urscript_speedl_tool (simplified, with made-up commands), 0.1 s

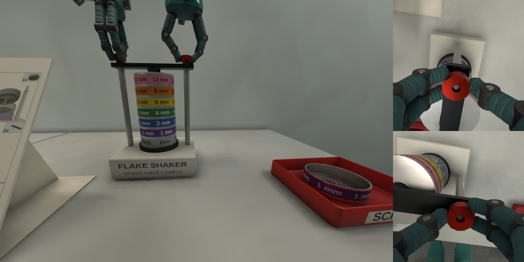R -29 -102 381, 0 100 0, 96 0 26, 20, tips 0 -18 145, 12 18 146, -12 19 147. L -197 -102 372, 2 100 1, -15 0 99, 20, tips 0 18 145, 12 -18 146, -12 -20 147. Base. Head -16 14. Camera 199, 0 25 97, 100 0 0

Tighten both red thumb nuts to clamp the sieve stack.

right: speedl(in_tool([-0.006, 0.000, 0.001, 0.01, 0.05, 0.04]), a=5)
right: rq_move(244)
right: set_thumb([0.000, 0.000, 0.000])
right: set_index([0.000, 0.000, 0.000])
right: set_middle([0.000, 0.000, 0.000])
left: speedl(in_tool([-0.003, 0.004, 0.000, -0.03, -0.01, 0.12]), a=5)
left: rq_move(245)
left: set_thumb([0.000, 0.000, 0.000])
left: set_index([0.000, 0.000, 0.000])
left: set_middle([0.000, 0.000, 0.000])
set_base([0.000, 0.000, 0.00])
set_head([0.00, 0.00])
